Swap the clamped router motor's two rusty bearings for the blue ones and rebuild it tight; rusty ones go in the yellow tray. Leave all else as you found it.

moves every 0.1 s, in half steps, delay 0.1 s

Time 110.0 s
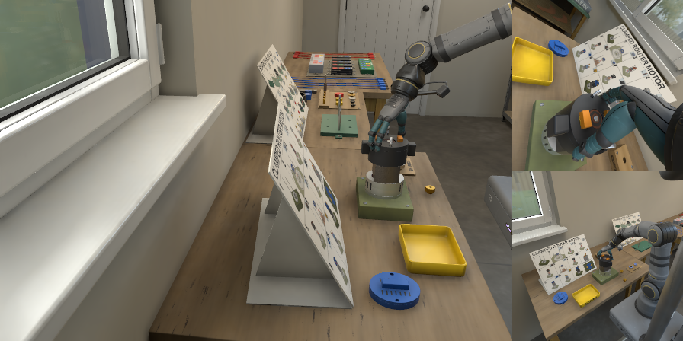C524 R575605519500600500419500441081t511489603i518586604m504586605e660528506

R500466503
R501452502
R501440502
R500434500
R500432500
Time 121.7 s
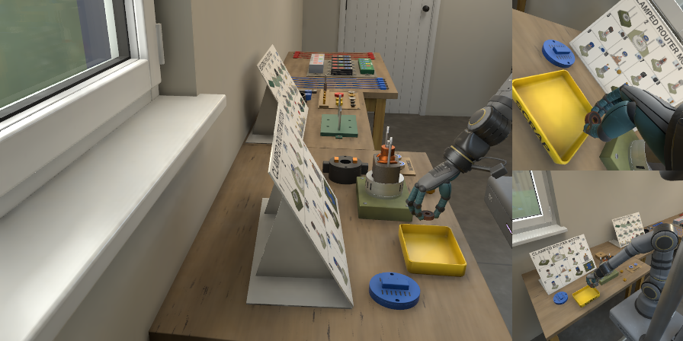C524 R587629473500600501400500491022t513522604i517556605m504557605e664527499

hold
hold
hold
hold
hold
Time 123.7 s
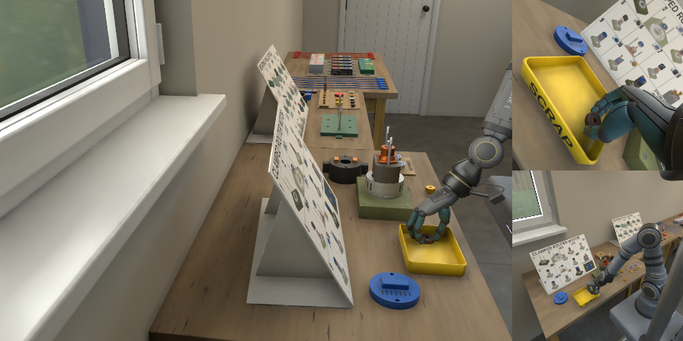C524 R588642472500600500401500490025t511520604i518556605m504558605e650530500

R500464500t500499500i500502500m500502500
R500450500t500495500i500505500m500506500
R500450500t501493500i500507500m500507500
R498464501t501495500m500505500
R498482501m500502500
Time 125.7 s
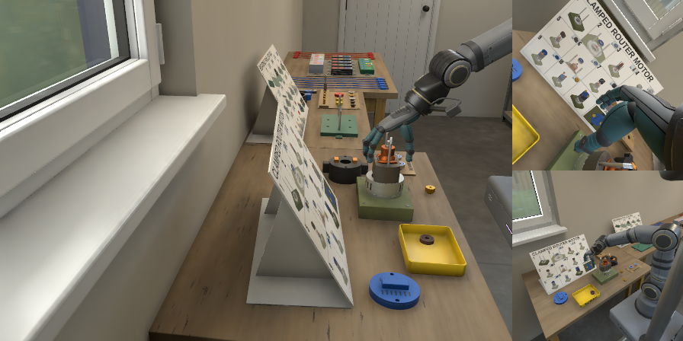C524 R567601488500600500400500502072t513497604i518582605m504581605e666527501

R512452608500510500500
R528474606500510500500
R538504593500512500500
R541532579502510499500
R534564560502510499500
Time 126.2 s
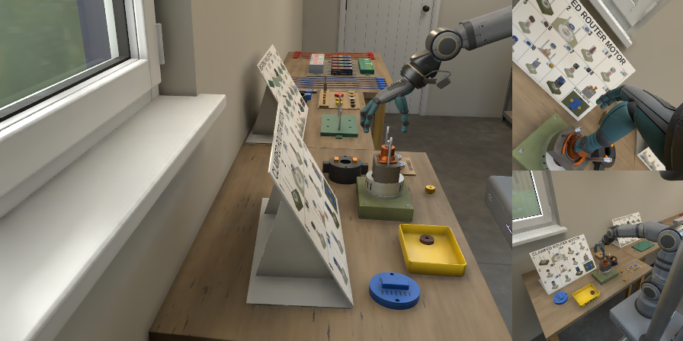C524 R570592510500600499400500510072t513497604i518582605m504581605e672527503

R525590541502510499500
R515598524
R508594511
R502576503
R501560502
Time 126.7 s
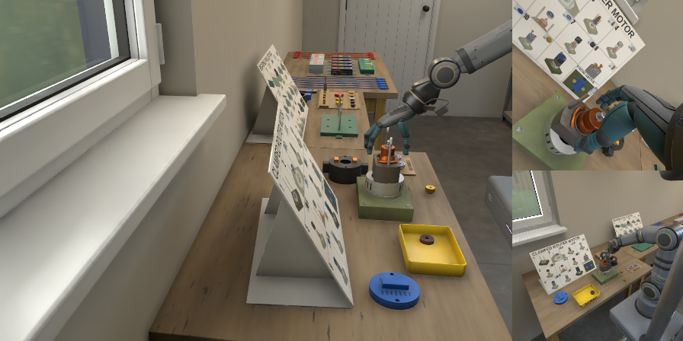C524 R575611519500600500401500515072t513497604i518582605m504581605e669527504

R498538501
hold
R498504501
hold
hold
hold
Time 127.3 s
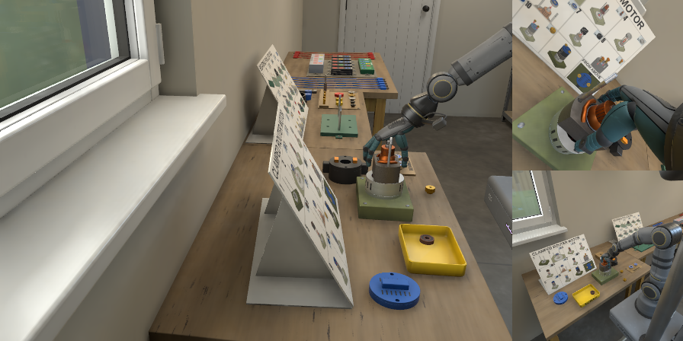C524 R575617519500600500401500515072t513497604i518582605m504581605e665527504

hold
R500500500t500506500i500495500m500495500
hold
Rt500506500i500495500m500495500
R500500500t500506500i500495500m500495500
Rt500506500i500495500m500495500
Rt500506500i500495500m500495500
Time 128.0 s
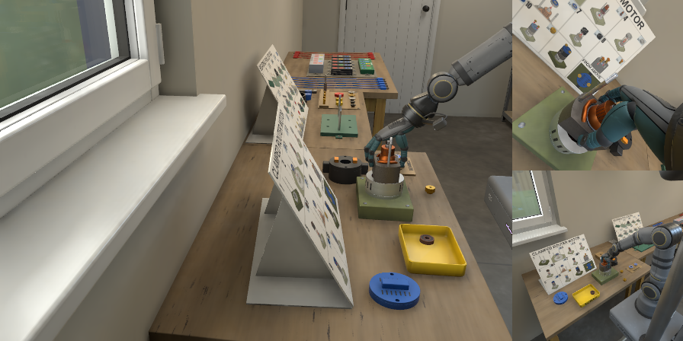C524 R575617519500600500401500515057t513505604i517574605m504575605e665527504

Rt500507500m500498500
Rt501524497i500485499m500492499
Rt503539490i500475496m500487497
Rt504543487i499471495m500484497
Rt504543486i499470494m500482497
hold
Rt504543485m500483496
R498498501
R498486501
R500470503
R500444503
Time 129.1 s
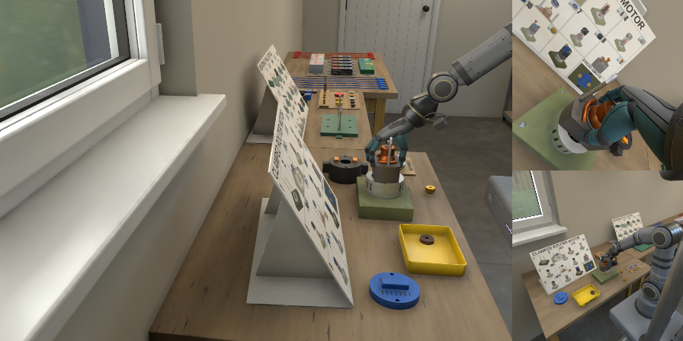C524 R575617519500600500401500515051t513509605i517572605m503573605e665527504

R500420503
R500400500
R500396500
R500396500
R498398501
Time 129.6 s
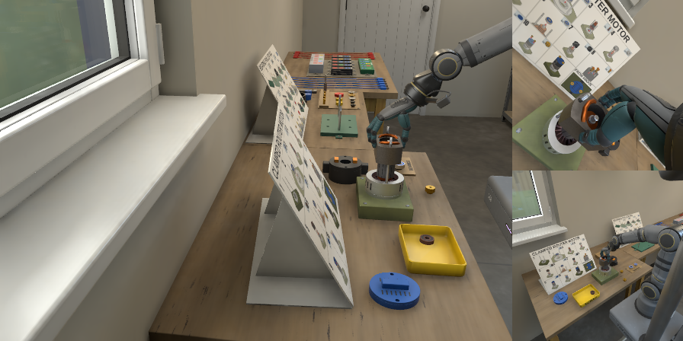C524 R575603519500600500401500515051t513508605i517572605m503573605e673527503

R500396503e525502507
R500396503
R500404507
R500420517
R499448546
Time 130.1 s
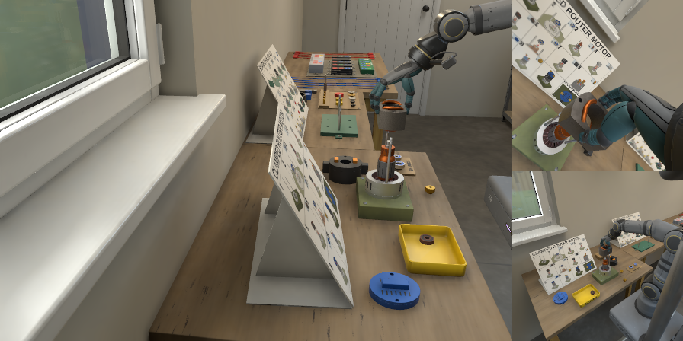C524 R575582519500600500401500516051t513508605i517572605m503573605e678527504

R497476574
R497506604
R496526620
R496544624
R496554624
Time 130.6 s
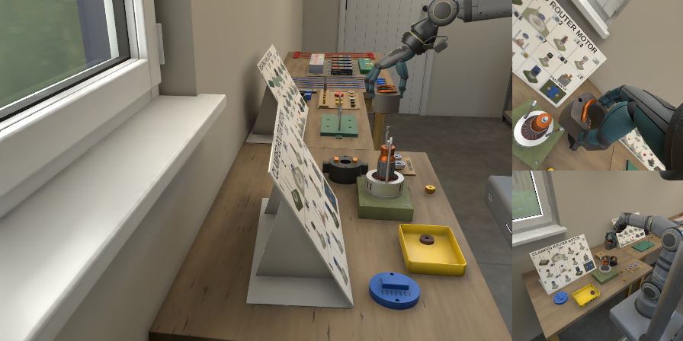C524 R575578532500600500401500515051t513508605i517572605m503572605e674527505

R497562618
R498568616
R497574611
R497580608
R497586601t502543485
